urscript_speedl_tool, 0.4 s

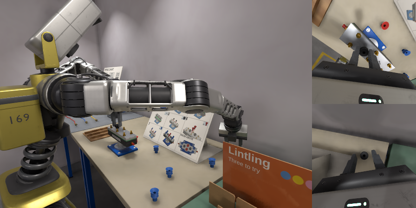R 343 361 765, 25 86 44, 87 0 -49, 44. L -219 278 897, 0 100 0, 93 0 -37, 26. Base. Camera 405, -1 20 98, 100 5 0

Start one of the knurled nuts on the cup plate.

speedl(in_tool([0.000, 0.000, 0.000, 0.00, 0.00, 0.00]), a=5) # right
rq_move(152) # right
speedl(in_tool([-0.003, 0.003, 0.000, 0.00, 0.01, 2.19]), a=5) # left
rq_move(255) # left
set_base([0.000, 0.000, 0.000])
